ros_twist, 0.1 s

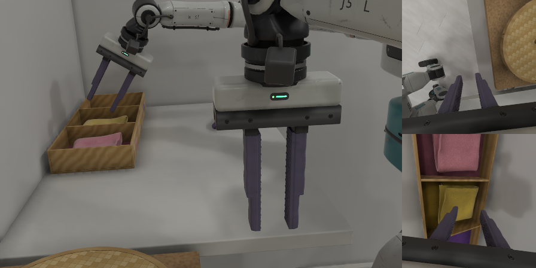R 726 -430 98, 52 -15 -84, 84 -4 53, 53. L 429 221 112, 0 0 -100, 100 -4 0, 32. Base. Camera 532 649 373, -5 -94 -34, -100 7 -5

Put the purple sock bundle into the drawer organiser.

right_twist: {linear: {x: -0.237, y: 0.011, z: 0.116}, angular: {x: 0.21, y: 0.44, z: -0.11}}
right_gripper: {position: 0.063}
left_twist: {linear: {x: 0.000, y: 0.000, z: 0.000}, angular: {x: 0.00, y: 0.00, z: 0.00}}
left_gripper: {position: 0.032}
cmd_vel: {linear: {x: 0.000, y: 0.000}, angular: {z: 0.00}}
